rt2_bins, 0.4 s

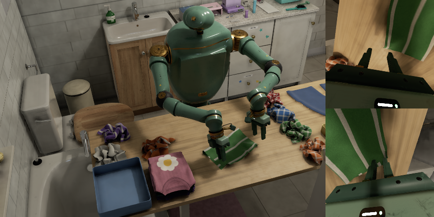R 696 -100 37, 33 10 -94, 90 28 34, 18. L 652 112 84, 20 7 -98, -93 -30 -21, 45. Base. Camera 1736 -585 1243, -77 16 -62, 26 96 -7

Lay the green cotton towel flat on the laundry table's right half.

0 135 133 139 130 120 96 195 128 128 128 128 128 128 151 128 128 128
